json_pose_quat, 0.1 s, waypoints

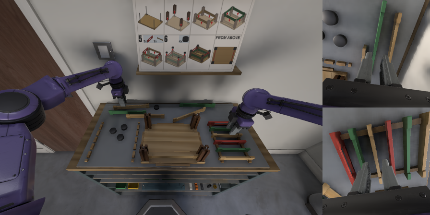R 451 -360 88, 0 0 -100, -100 2 0, 26. L 629 215 112, 0 0 -100, 100 -2 0, 20. Base. Camera 130 -1 592, 69 -1 -72, -1 -100 0
{"right": {"position": [0.451, -0.360, 0.088], "rotation": [0.001, 0.699, -0.715, -0.001], "gripper": 0.026}, "left": {"position": [0.629, 0.215, 0.112], "rotation": [0.002, 0.714, 0.700, -0.001], "gripper": 0.020}, "base": [0.000, 0.000, 0.000]}

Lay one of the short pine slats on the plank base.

{"right": {"position": [0.451, -0.362, 0.046], "rotation": [-0.001, 0.697, -0.717, -0.002]}, "left": {"position": [0.629, 0.216, 0.111], "rotation": [-0.003, 0.709, 0.705, 0.000]}, "base": [0.000, 0.000, 0.001]}
